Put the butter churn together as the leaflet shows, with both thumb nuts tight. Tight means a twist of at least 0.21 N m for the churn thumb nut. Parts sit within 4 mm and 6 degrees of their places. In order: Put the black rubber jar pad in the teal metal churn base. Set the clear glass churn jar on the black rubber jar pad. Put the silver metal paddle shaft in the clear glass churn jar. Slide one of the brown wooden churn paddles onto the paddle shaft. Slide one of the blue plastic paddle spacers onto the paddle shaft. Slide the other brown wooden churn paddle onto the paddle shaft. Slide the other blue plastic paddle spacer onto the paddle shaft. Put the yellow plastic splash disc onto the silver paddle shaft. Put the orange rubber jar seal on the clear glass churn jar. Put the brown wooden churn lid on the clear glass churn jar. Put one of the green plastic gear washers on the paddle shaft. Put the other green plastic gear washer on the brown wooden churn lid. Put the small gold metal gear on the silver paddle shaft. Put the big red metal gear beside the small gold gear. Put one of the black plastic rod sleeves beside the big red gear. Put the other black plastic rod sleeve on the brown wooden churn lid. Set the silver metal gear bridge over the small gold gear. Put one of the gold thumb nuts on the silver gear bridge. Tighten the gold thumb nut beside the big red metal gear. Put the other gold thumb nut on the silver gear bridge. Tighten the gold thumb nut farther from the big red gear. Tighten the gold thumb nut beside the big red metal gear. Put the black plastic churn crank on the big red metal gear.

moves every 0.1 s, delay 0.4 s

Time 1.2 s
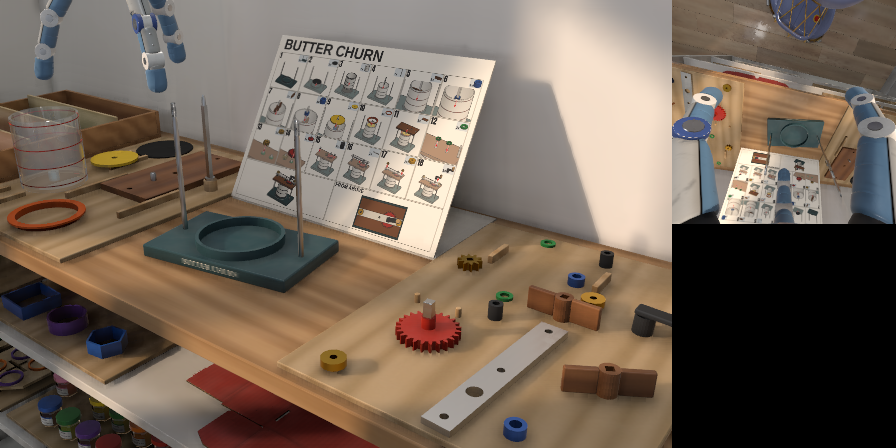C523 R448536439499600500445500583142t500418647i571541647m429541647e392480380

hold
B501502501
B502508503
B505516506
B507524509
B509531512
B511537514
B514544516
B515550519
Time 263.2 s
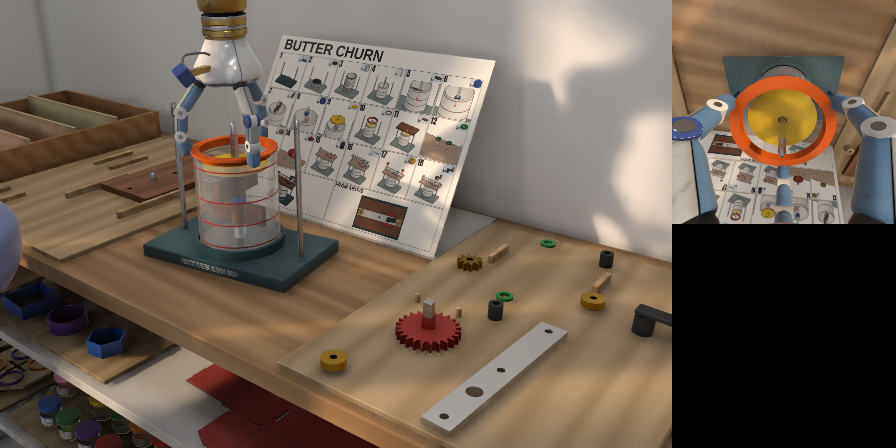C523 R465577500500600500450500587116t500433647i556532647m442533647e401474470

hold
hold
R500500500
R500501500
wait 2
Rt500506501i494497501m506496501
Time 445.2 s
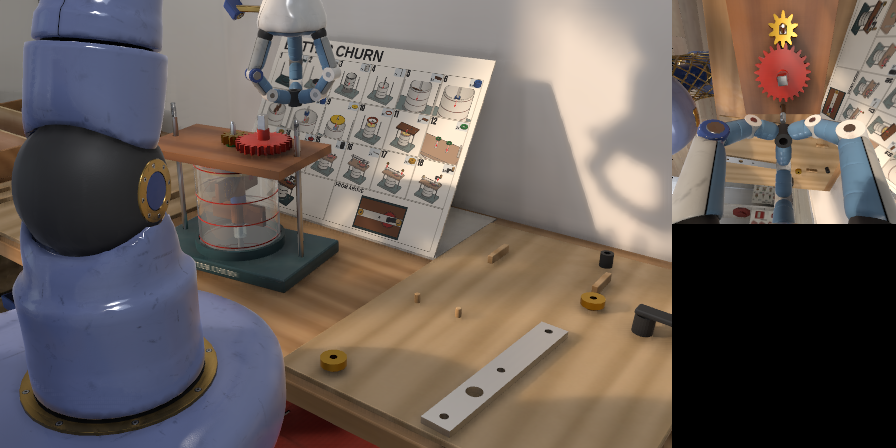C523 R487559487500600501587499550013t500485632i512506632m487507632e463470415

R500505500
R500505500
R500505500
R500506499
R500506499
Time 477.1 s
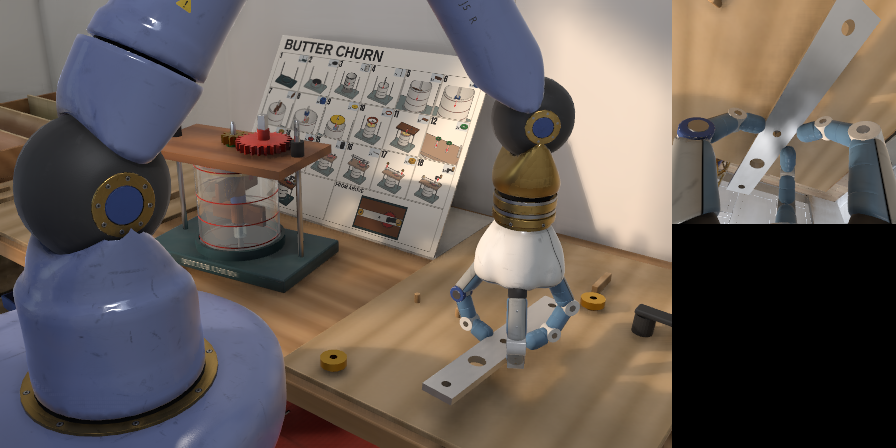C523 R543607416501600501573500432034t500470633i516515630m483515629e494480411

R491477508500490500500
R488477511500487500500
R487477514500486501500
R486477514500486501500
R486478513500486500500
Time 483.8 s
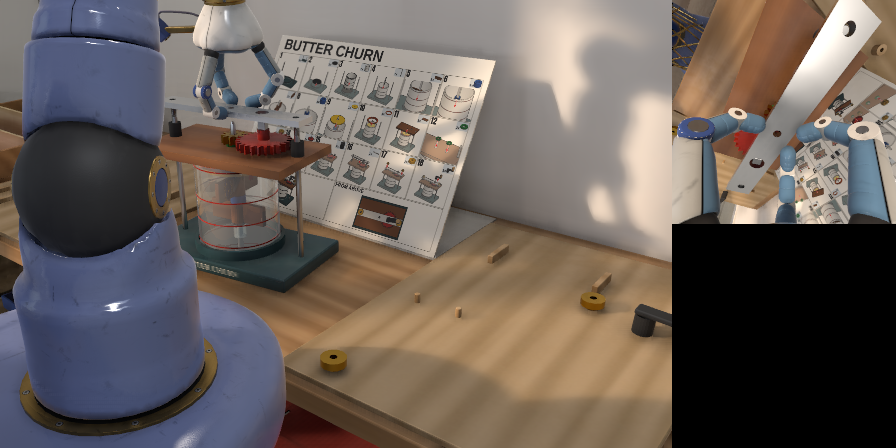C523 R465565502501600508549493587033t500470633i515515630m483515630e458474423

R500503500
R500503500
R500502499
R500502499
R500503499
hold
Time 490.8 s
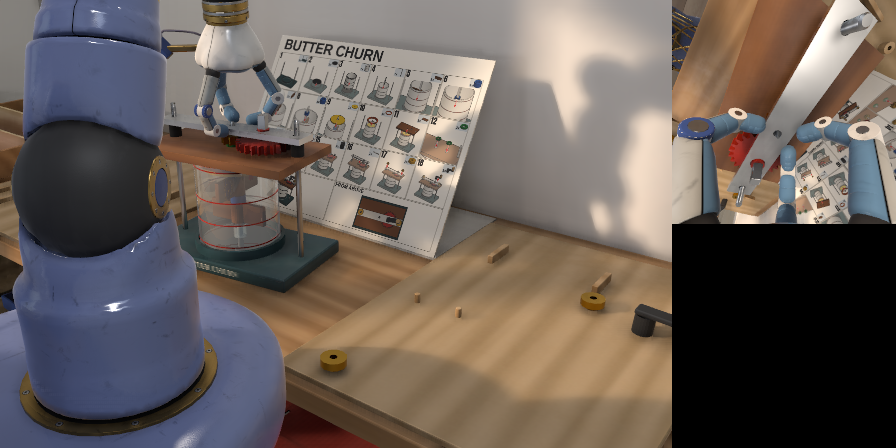C523 R465571502501600509551492586033t500470633i516515630m484515630e458475424

Rt500505498i499496498m501496498
Rt500501500i500500501m500500501
Rt500499500i501500500m499500500
Rt500499502i502501500m498501500
Rt500498504i503501500m497501500
Ri503502500m497502500
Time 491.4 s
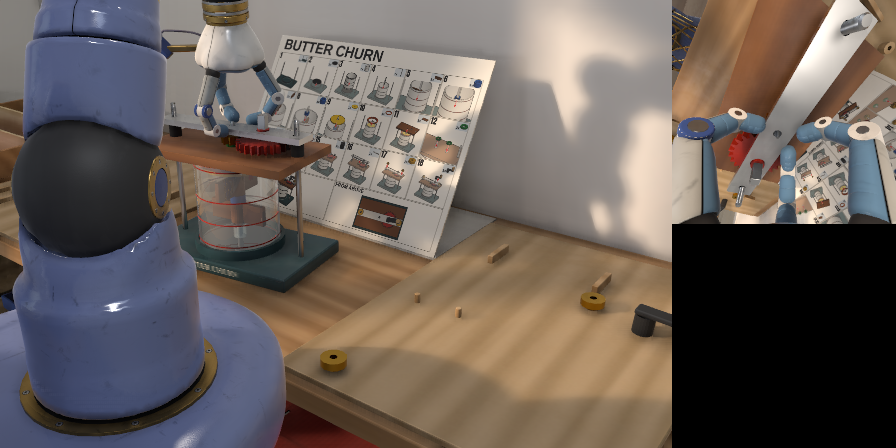C523 R465571502501600509551492586033t500470633i516515629m484515630e458475424

Rt500492507i510504506m490504506
Rt500494506i511503507m489502507
Rt500498502i510501506m490501506
Rt500499500i506500503
Rt500502496i503499501m497500501
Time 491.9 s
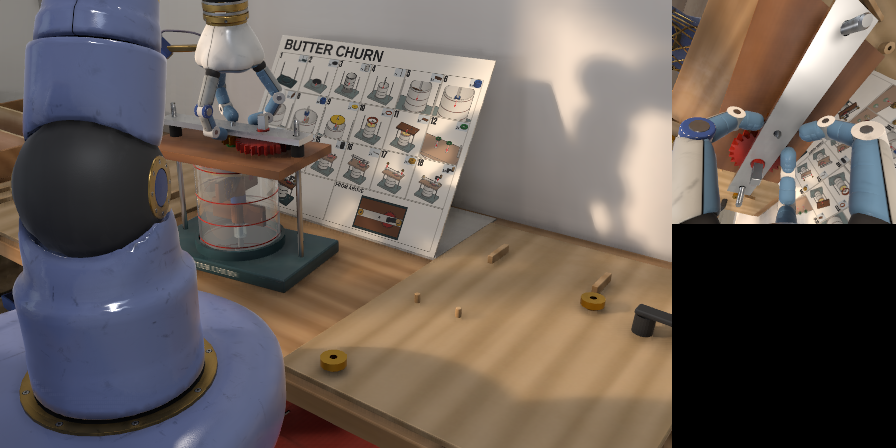C523 R465571502501600509551492586039t500467637i518517630m481517630e458475424

hold
Rt500502497i501500500
Ri501500500
hold
hold
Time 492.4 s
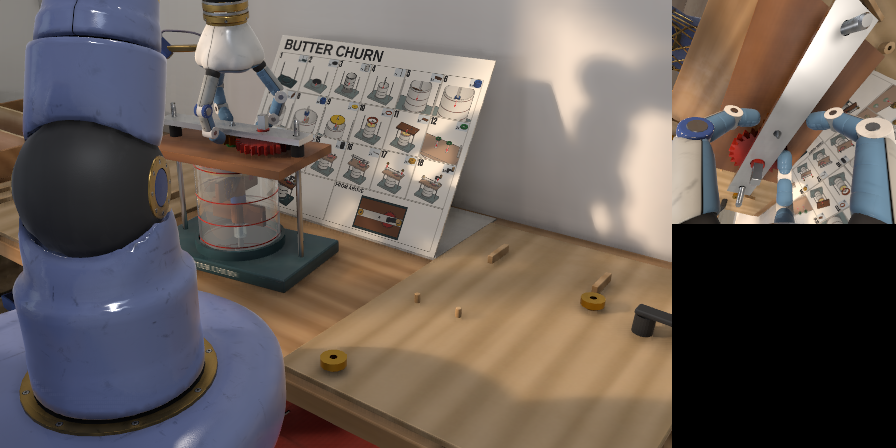C523 R465571502501600509551492586055t500463639i530518637m470518637e458475424

R500496500
R500491500t500499502i502501502m498500502
R500487500
R500484500499499500500t500498502i502501503m497501503
R500481500498498500500t500494507i505503508m494503508
R501480500496497500500t500498502i501501502m499501502
R501481500495496500500t500495505i505503505m496503505
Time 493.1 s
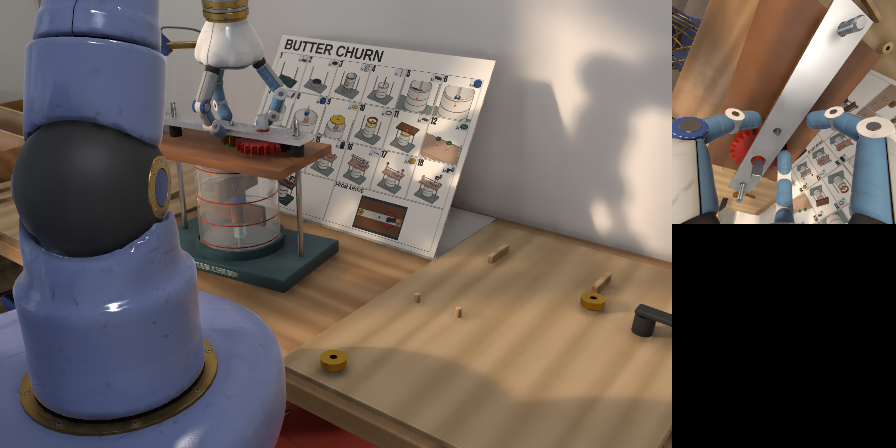C523 R465570502501600509551492586056t500464638i531518637m469518638e458474424

R500484500496496501500t500499500i501500500m500500501
R500488500497497501500t500493503i506503503m494503503
R500491500t500492502i506503502m494503502
hold
hold
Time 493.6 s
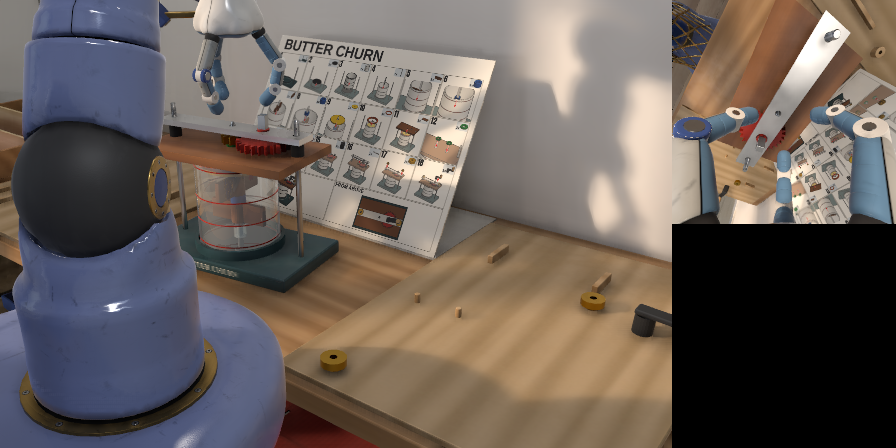C523 R466560502500600504547496588065t500460643i535521643m465521643e458474423

hold
hold
hold
Rt500495501i504503501m495503501
Rt500485503i513508502m487508502
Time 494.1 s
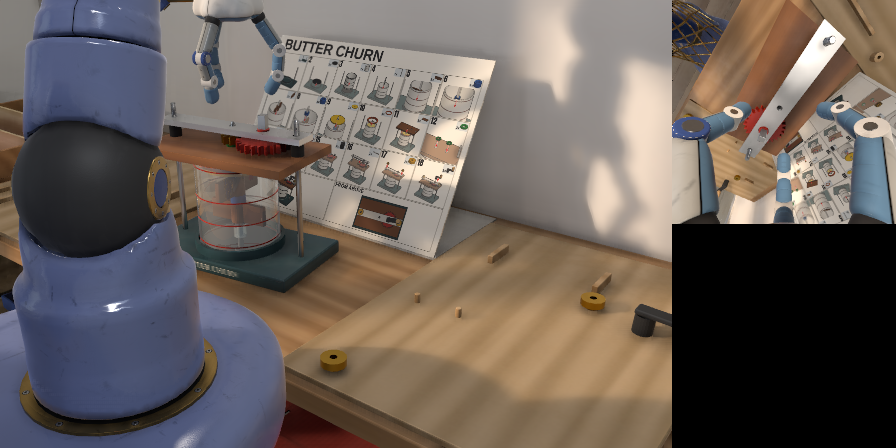C523 R466556502499600501545499589083t500450646i543525647m457525647e459474423

Rt500477502i522513501m478513501
Rt500474499i523513499m477513499
Rt500483498i516509498
Rt500490498m492505498
hold
Rt500499499m499501499
Ri500499500m501499500
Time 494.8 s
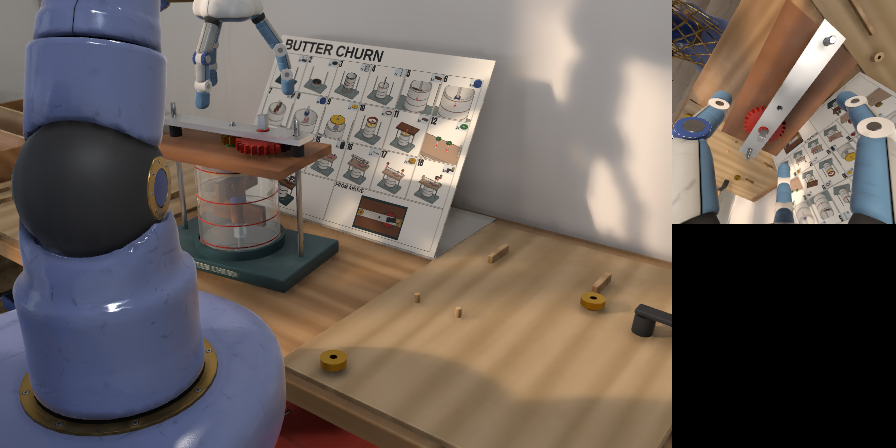C523 R466556502499600501545499589136t500424648i566538648m434538648e459474423

R502499496499498500500t500502500m501499500
R504499492499496500500t500503500i498499500m502499500
R505500488500494500500t500503501i498499501m502499501
R506500485500492500500t500507502i491496503m508495503
R508499481500491500500t500504500i497498500m503498500
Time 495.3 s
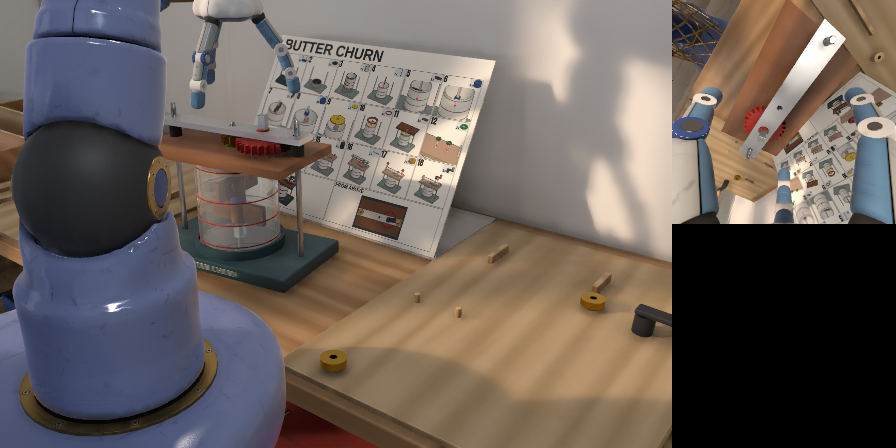C523 R466556501499600501545499590142t500418646i570540647m430540647e459474423

R510499478500489500500t500506499i496498499m504498499
R511499474500487500500t500507499i495497498m505497498
R512500471500486500500t500501500i499499500m501499500
R514500467499484500500t500506502i491495502m509495502
R515500466499483499500t500500499i499499499m501499499
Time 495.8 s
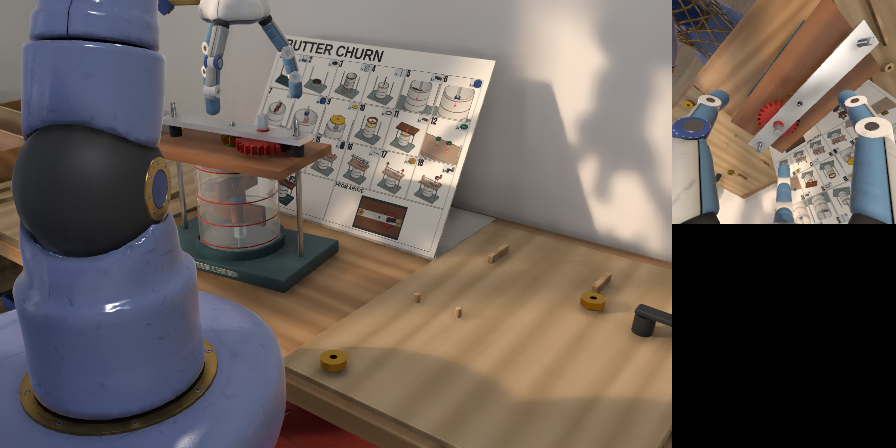C523 R469556493499600501531499595132t500425648i564537649m436537649e459471418

R515500465499483499500t500506499i494497499m506497499
R515500464499483500500t500508499i495497498m505497498
R516499464499483500500t500510500i492495499m508496499
R516500464499483500500t500508500i491495500m509495500
R515503465499483500500t500507500i490494500m510494500
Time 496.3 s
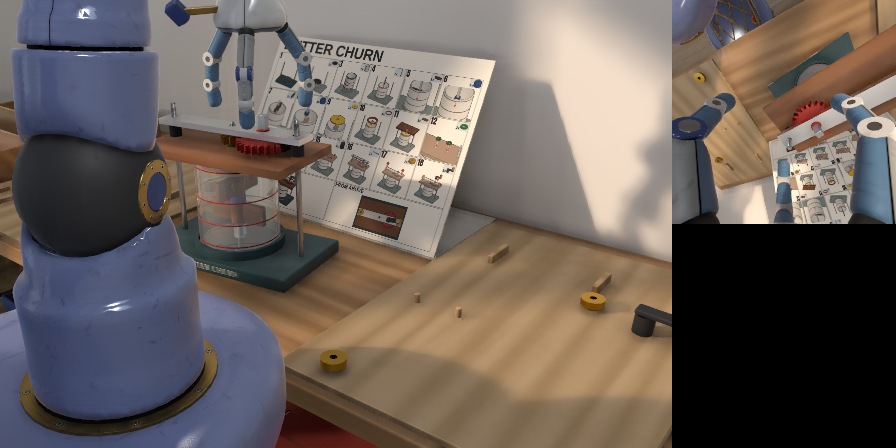C523 R476556476500600501502499600118t500432647i557533648m443533648e459466404

R515506466499482500500t500506500i490494500m510494500
R515509466499482500500t500506500i490494500m510494500
R515512465499483500500t500506500i490494500m510494500
R516516465499484499500t500507500i490494500m510494500
R515518465500484499500t500508500i491495500m509495500
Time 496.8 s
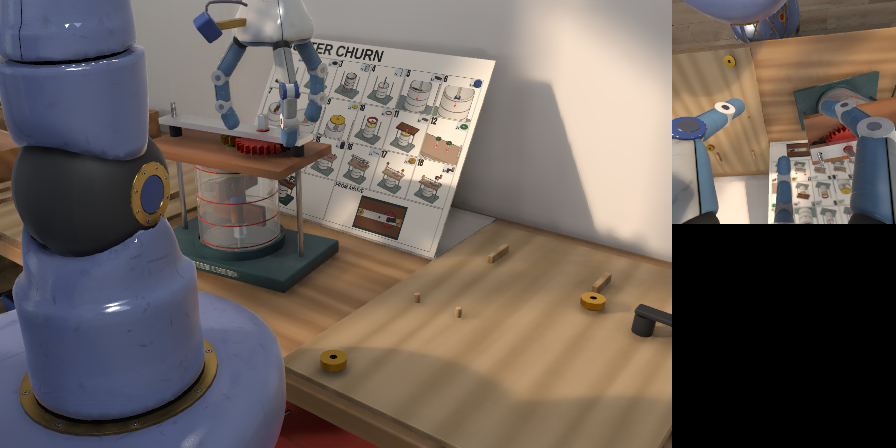C523 R485557456499600501469499595092t500444647i546526647m454527647e456464388

R513519468500485500500t500511500i495498500m505497500
R512519470499486500500t500512500i495498500m505497500
R511518474499488499500i499499500m501499500
R510515478499490499500t500503499i492495498m508496498
R508512482499491500500t500502500i498499500m502499500
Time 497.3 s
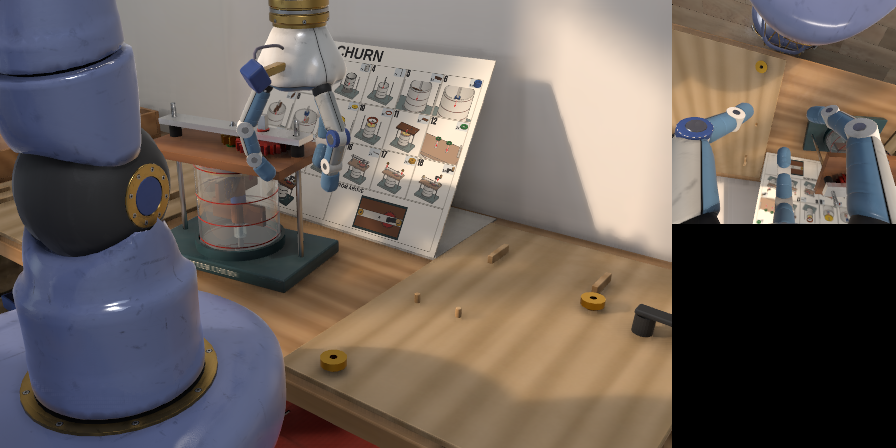C523 R493565438499600501441499581064t500454647i532518647m468518647e453463379

R507510486500493500500t500502500i498499500m502499500
R505508489500495499500t500507499i495497499m505497499
R504505492500497499500t500502500i500500501m500500501
R502502496499498500500t500503499i497498499m503498499
Rt500500501i503501501m497501501
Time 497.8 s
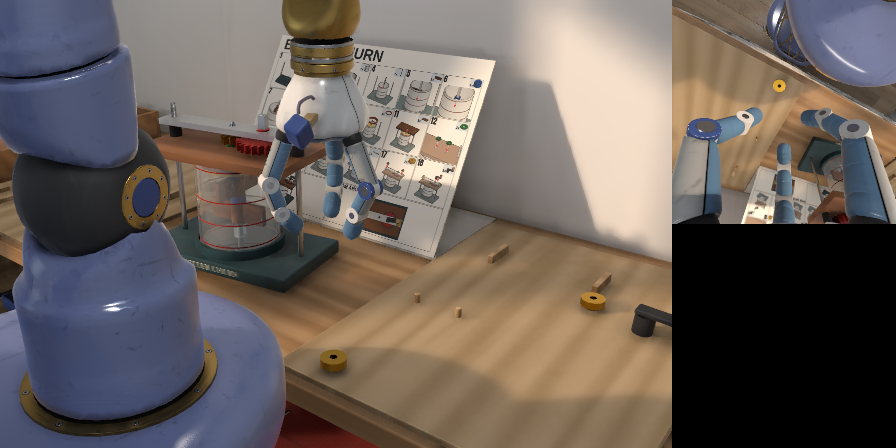C523 R498574425499600500426499567048t500464647i526515646m474515646e453464377

Ri502501500m498501500
hold
hold
R500504500e500504498
R500511500e500511498
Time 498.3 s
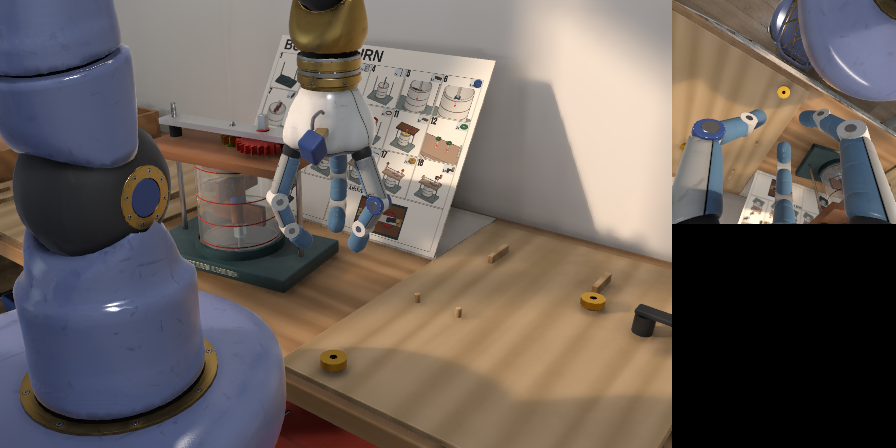C523 R499576422499600500423499563042t500469646i525514646m475514646e453464377

R500517500e500518498
R500523500e500521500
R500527500e502522503
R500526500e501521503
R500522500e500521500
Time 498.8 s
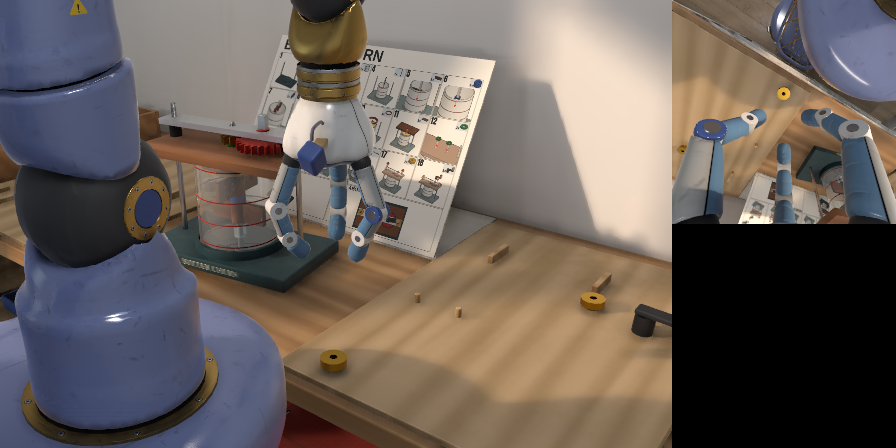C523 R499578422499600500423500564046t500468647i527515647m473515647e453466377

R500520500e499521499
R500520500e499521499
R500521500e500521500
R500521500e500521500
R500519500e499521498
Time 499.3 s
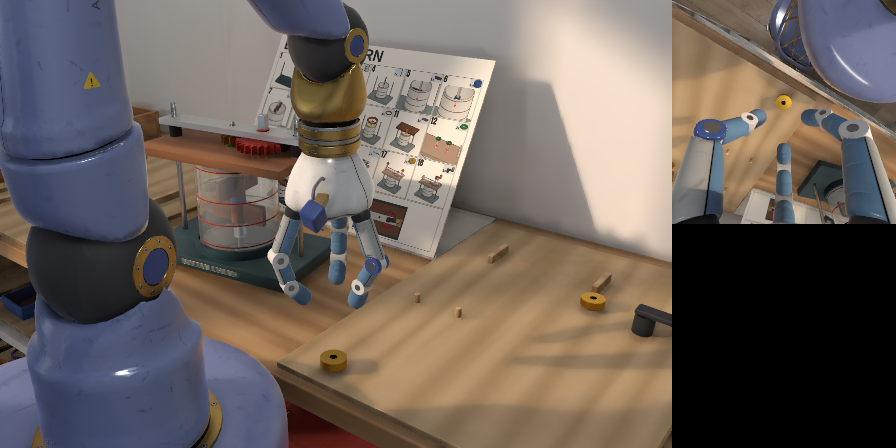C523 R499593422499600499423500563046t500468647i527515647m473515647e454477378

R500514500e497521494
hold
hold
hold
hold
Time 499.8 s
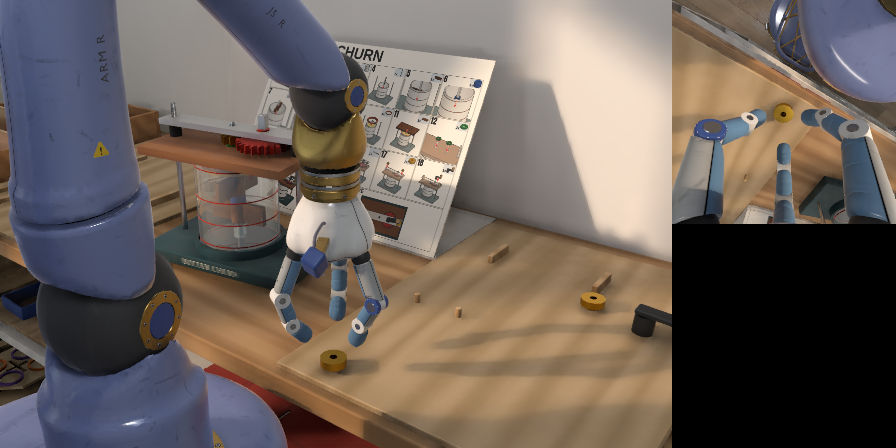C523 R499603422499600499423500564046t500468647i527515647m473515647e454489377

R500501500
hold
R500502500500498500500
R500505499500495500500
R500507500500493500500
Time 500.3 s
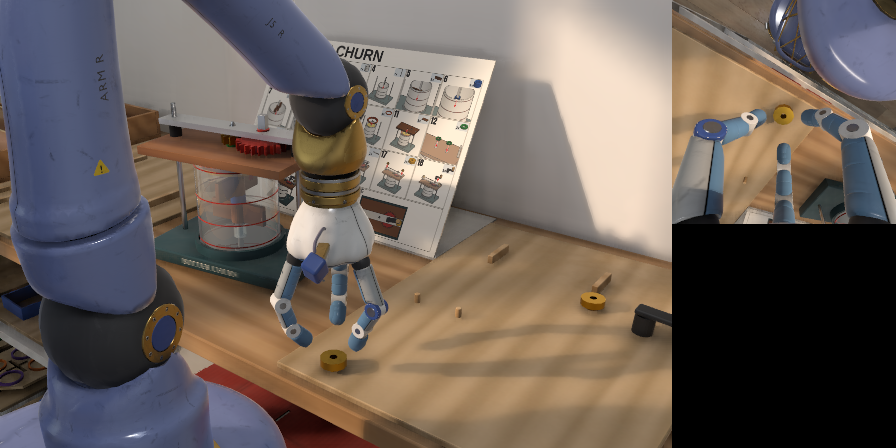C523 R499604422499600500423500564046t500468647i527515647m473515647e453492376

R500508501500491500500t500501499i499500500m501500500
R500509500500490500500
R500510499501491500500t500503500m501499500
R500510499500495500500t500503499i497498499m503498499
R500510500500498499500t500500501i499500500m501500500
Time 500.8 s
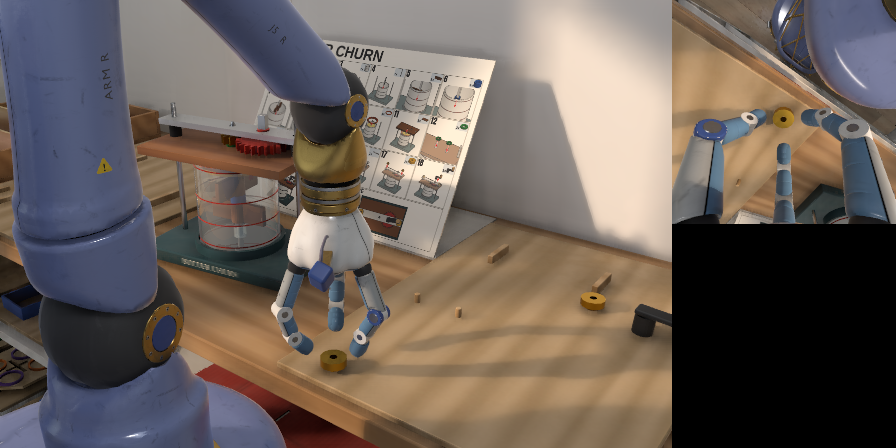C523 R499606422499600499419500558046t500468647i527515647m473515647e454492378

R500508501t500501500i498499500m502499500
R500506500t500506498i493496497m508496497
Rt500501500i499499500m501499500
R500501500t500506498i493496498m507496498
Rt500498501i503501502m497502502
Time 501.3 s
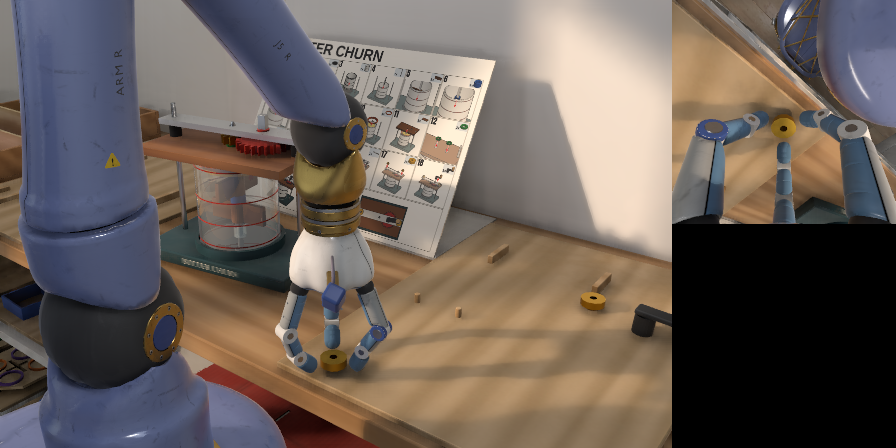C523 R499612423500600499412500548041t500471646i525515646m475514646e457492382

hold
Rt500499501i502501501m498501501
Rt500503501i497498501m503498501
hold
Rt500504500m504498500
Rt500505500i495498500m505497500
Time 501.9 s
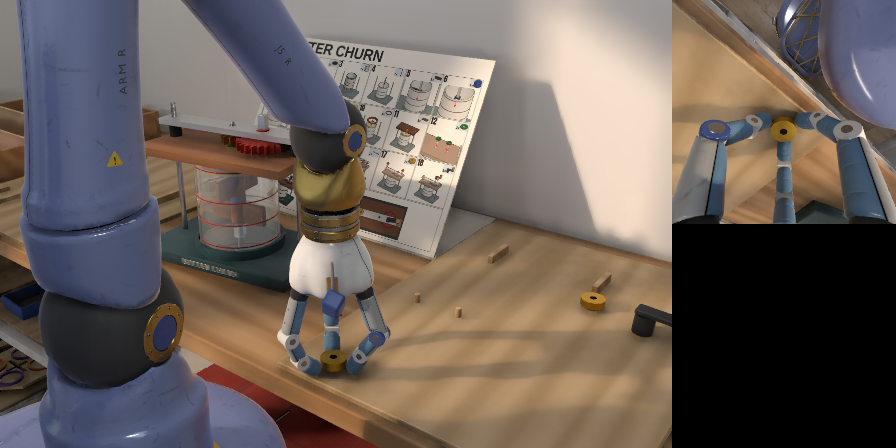C523 R499613423500600500412500548034t500474646i522512646m479513646e457492383

Rt500506500i495497500m505497500
Rt500501500i495497500m502499500
Rt500504498i495497497m505497497
Rt500509495i488493493m512493493
Rt500514493i483490490m517490490
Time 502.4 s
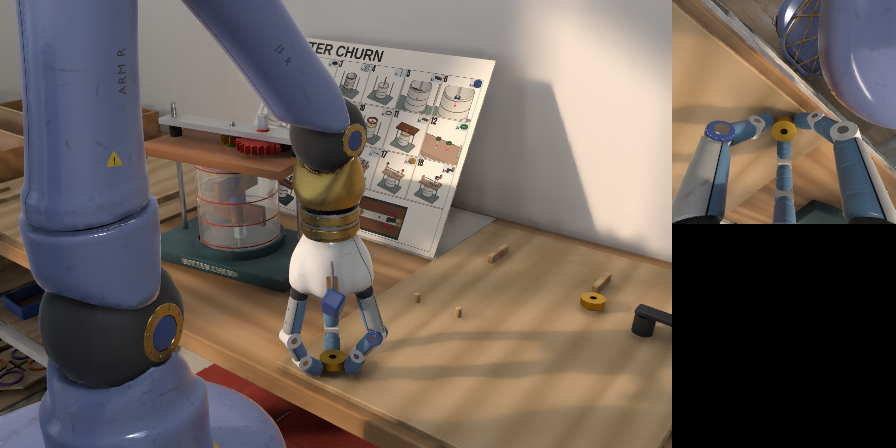C523 R499613423500600500412500548028t500477647i519511647m481511647e457492383

hold
hold
Rt500512495
hold
hold
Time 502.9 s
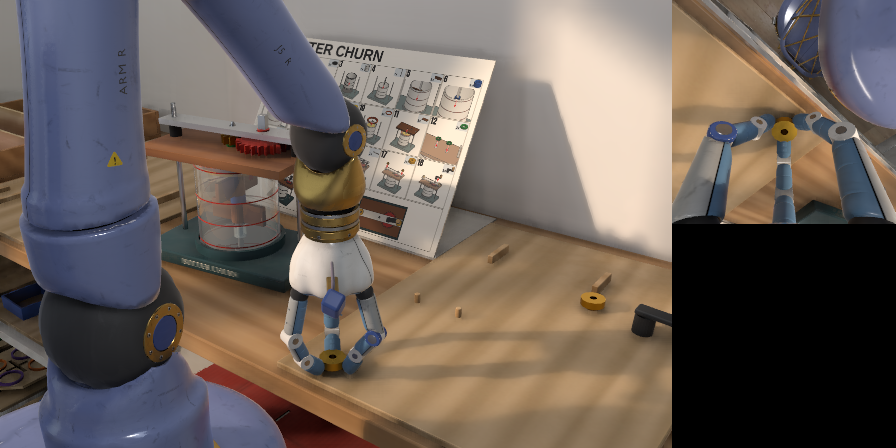C523 R499613423500600500412500548023t500480646i517510646m483509646e457492383

hold
hold
hold
R500496500
R500492500
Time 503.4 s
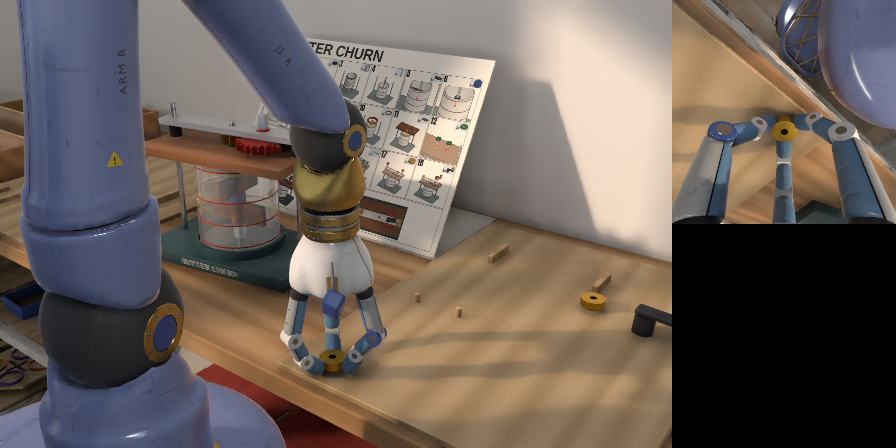C523 R499613423500600500412500548023t500480646i517510646m483509646e457492383

R500489500m516493492
R501486500
R502482501
R502478502
R501474503
R501472506500499501500
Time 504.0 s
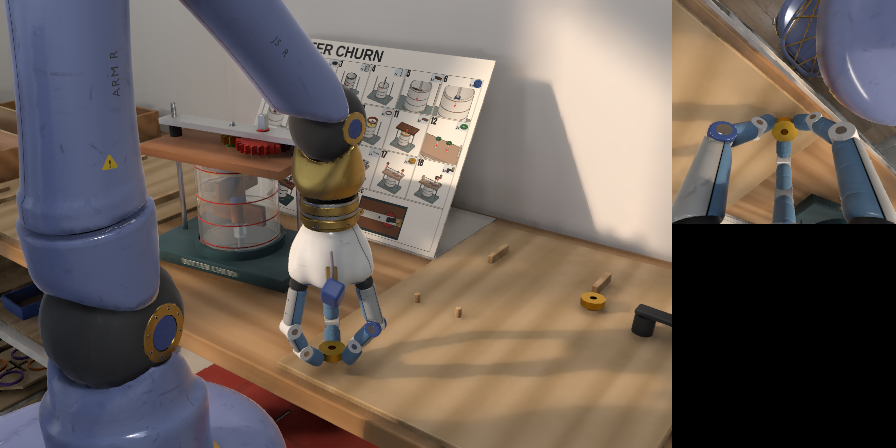C523 R499610423500600500412500548023t500480646i517510646m484509646e456492380

R499471511500493501500
R497472516500486500500
R496473520500483500500
R496474522500482500500
R495475523499482500500
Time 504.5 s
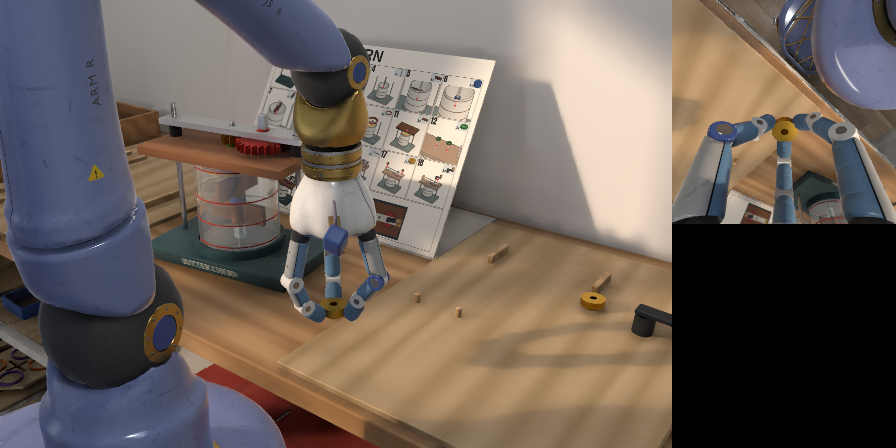C523 R500596425499600500411499546023t500480646i517510646m484510646e452492373

R495474523500482501500
R495474524500482501500
R495475523500482500500
R494475524500482500500
R494474524500482500500
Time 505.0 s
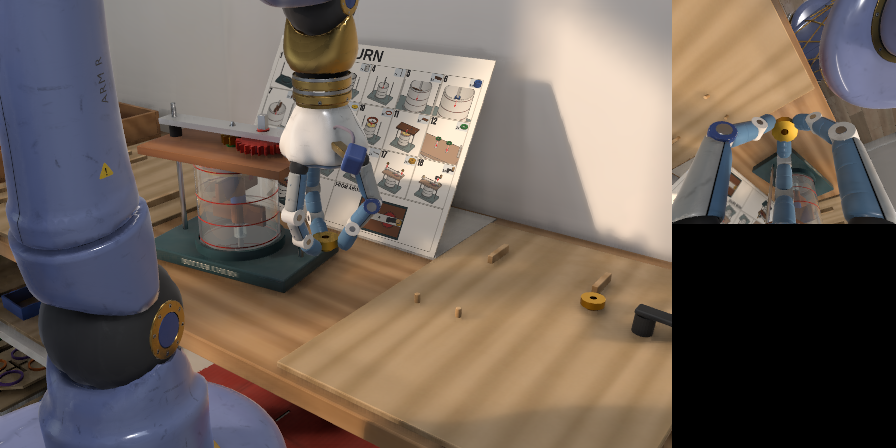C523 R497581436500600499401500515023t500480646i517510646m484510646e452493373

R495475524500483500500
R495475523501483501500
R495477524501482501500
R494480527500482500500
R494485531500484500500
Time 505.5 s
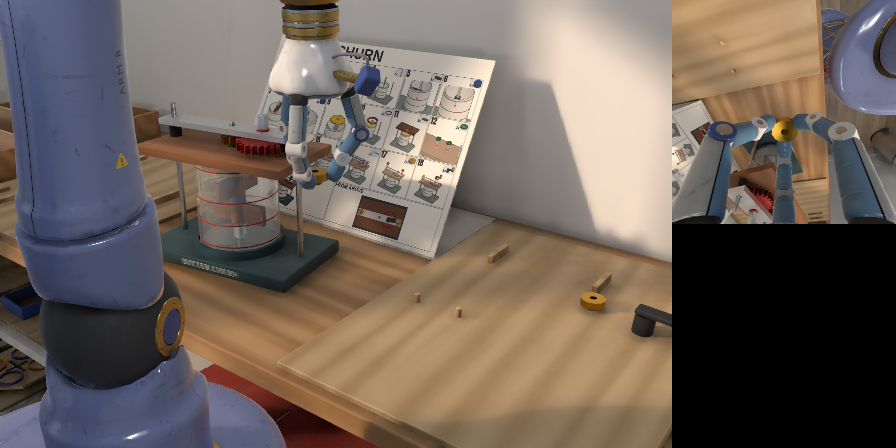C523 R495567450500600499402500481023t500481646i517510646m484510646e454492378

R494489533500487500500
R493494535500489500500
R492499536501490500500
R493501533501492500500
R495501528501493500500
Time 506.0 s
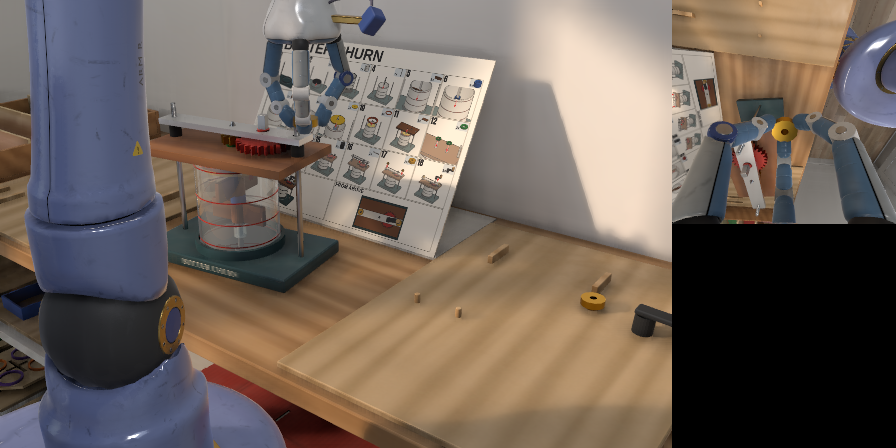C523 R492556465500600499413500451023t500481646i517510646m484509646e457492389

R496501524501494500500
R496501520501495500500
R497501514
R499501509500498500500
R500500505
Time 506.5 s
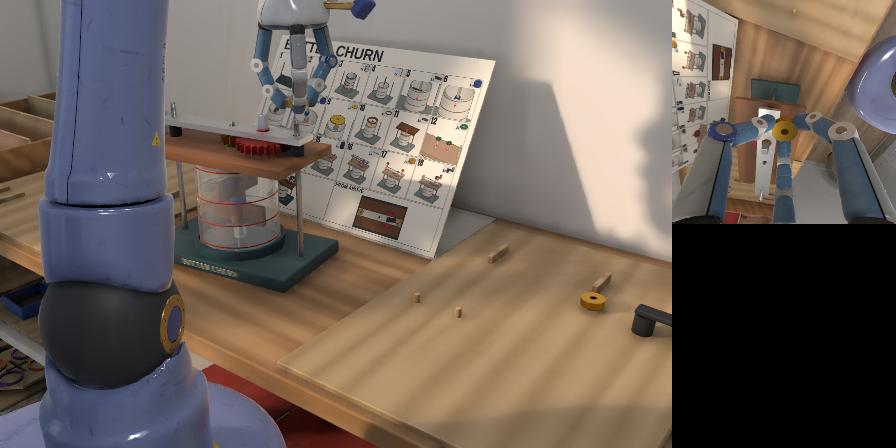C523 R488556483500600499422500437023t500481646i517510646m484509646e460495405

hold
R500500500501500500500
hold
Ri484490491m516494492
hold
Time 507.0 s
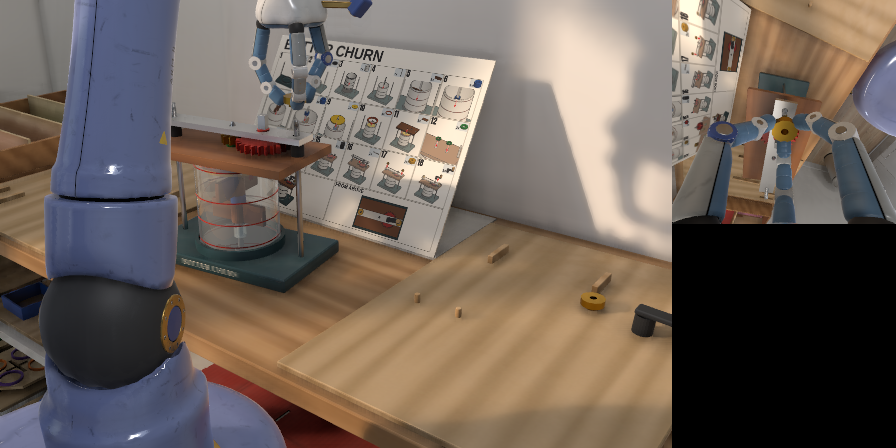C523 R488556489500600499425499434023t500481646i517510646m484509646e461497411

R500501499
R500504499
R500505499
R501505500
R500505500
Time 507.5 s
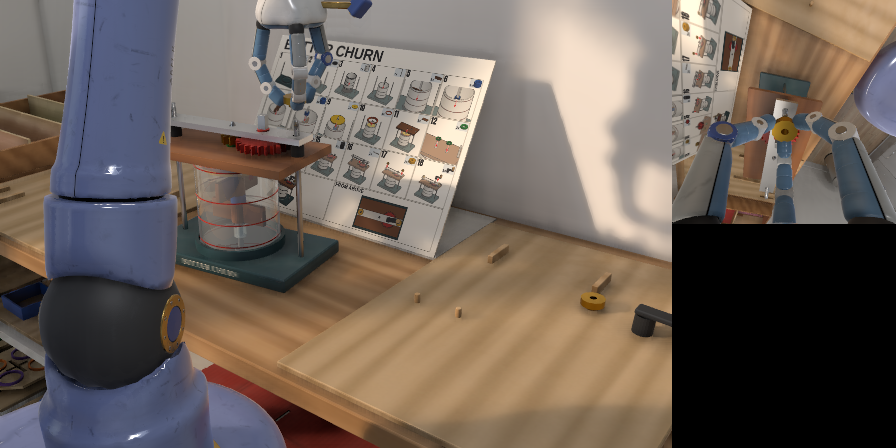C523 R488556489501600499425500434023t500481646i518510646m484510646e461497411

R500506500
R500505500
R500504500
hold
hold
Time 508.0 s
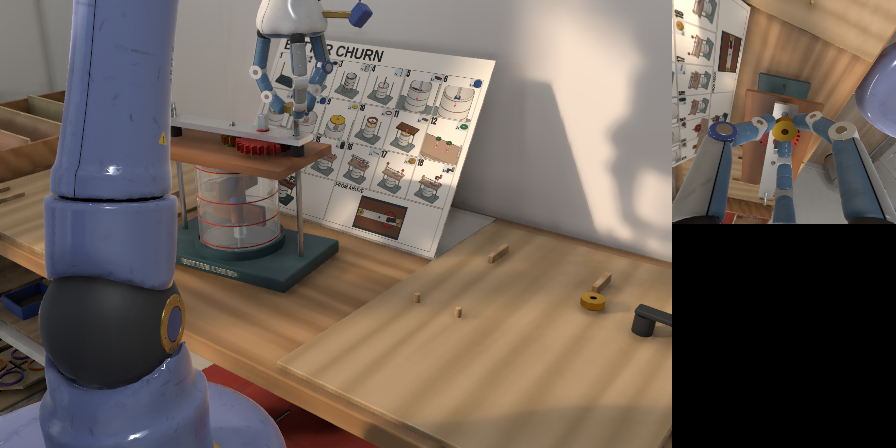C523 R488560489500600499425500434023t500481646i518510646m484510646e461497411

hold
R500501500
R500502500
R500502500
hold
hold
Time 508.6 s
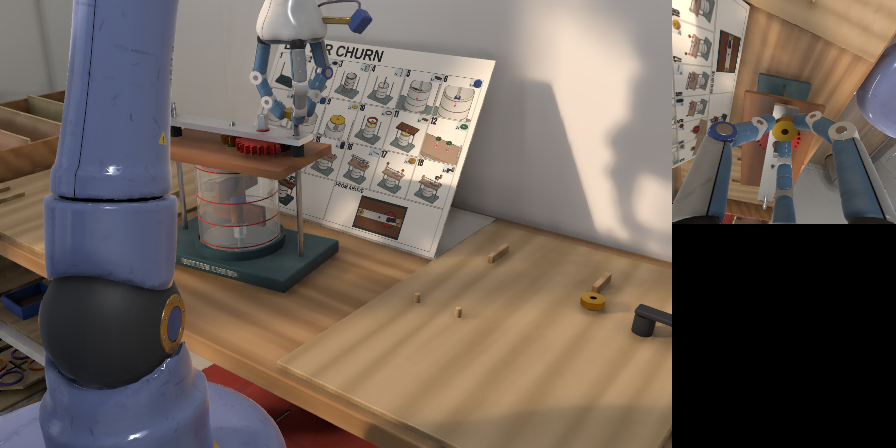C523 R488561489501600499425500434023t500481646i518510646m484510646e461497411

R500501500
R500502499
Ri483491491m515493493
hold
hold
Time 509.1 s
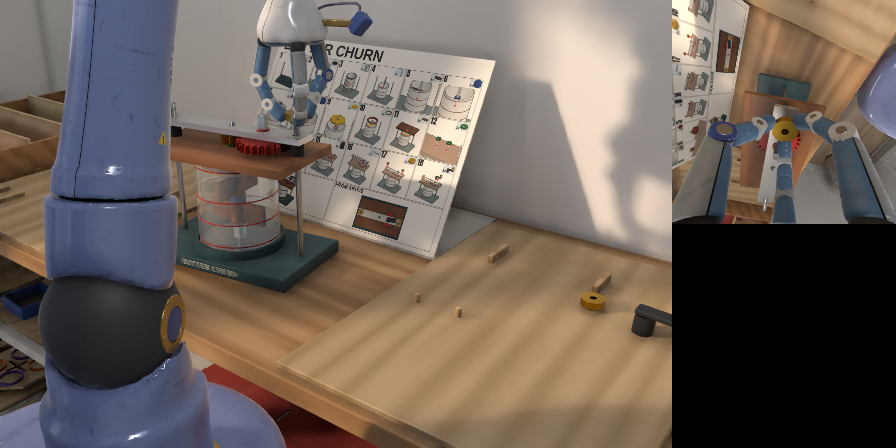C523 R488562489501600499425500434023t500481646i518510646m484510646e461497411

R500501500
R500502500
hold
hold
hold
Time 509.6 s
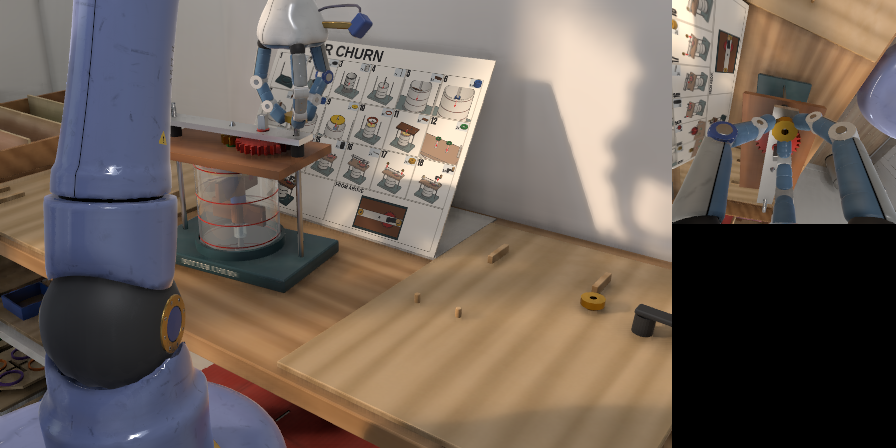C523 R488562489501600499425500434023t500481646i518510646m484510646e461497411

R500501500
R500502500
hold
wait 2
R500501500
R500502500
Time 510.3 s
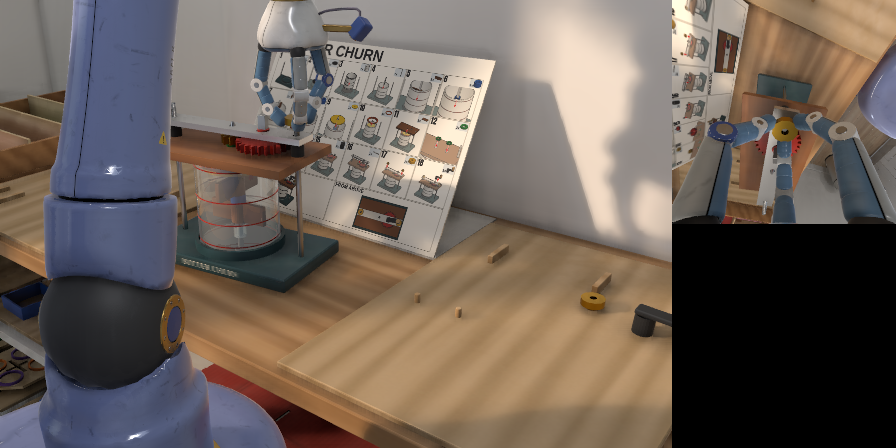C523 R488563489501600499425500434023t500481646i517510646m484510646e461497411

hold
hold
hold
R500501500
R500502500
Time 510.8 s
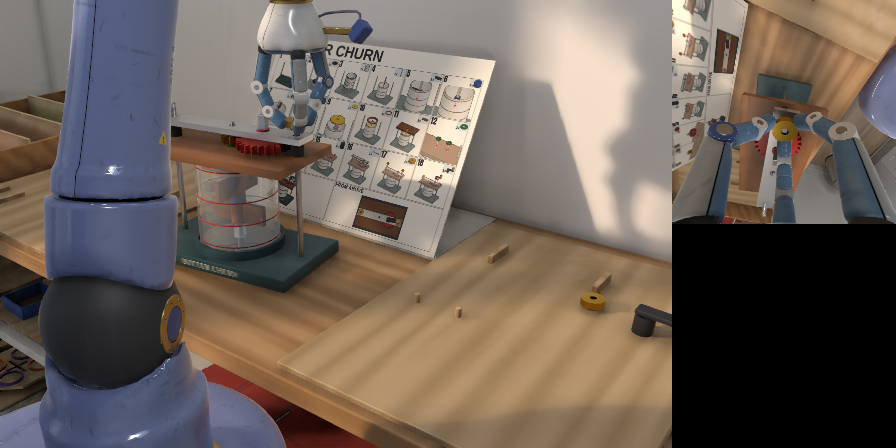C523 R488564489500600499425500434023t500481646i517510646m484510646e461497411

hold
hold
hold
R499500500
R499501499
hold
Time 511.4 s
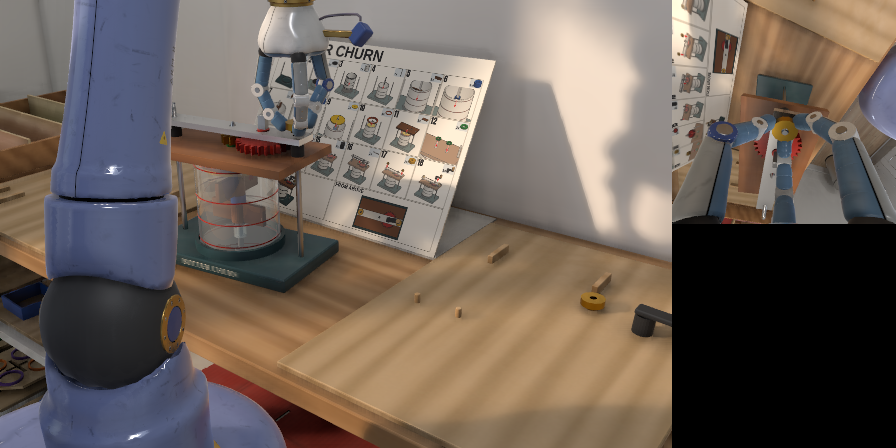C523 R488565489500600499425500434023t500481646i518510646m484510646e461497411

hold
R500501500500504500500
R500500500500509500500
R500500500500514500500
R500500500500517501500
R499500500500518501500
R499501500500518500500
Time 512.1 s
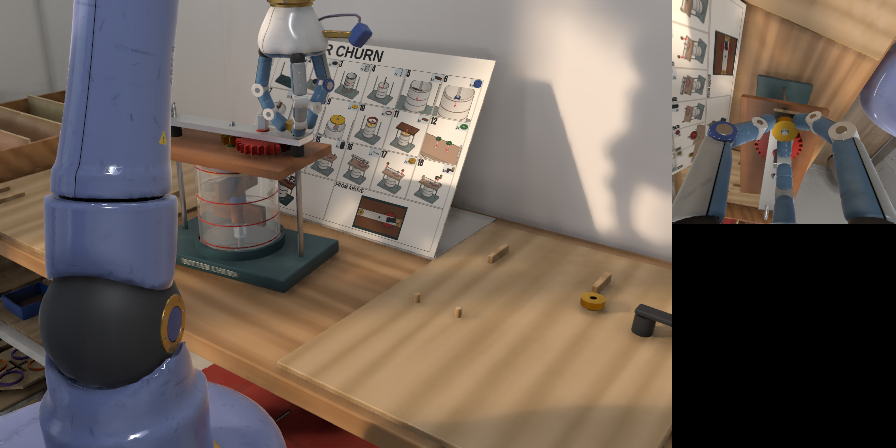C523 R488565489501600500422500437023t500481646i518510646m484510646e461497411

R500500499500518500500
R500500499500518500500
R500500500500518500500i482492490m515495492
R500500500500518500500
R499501499499519500500
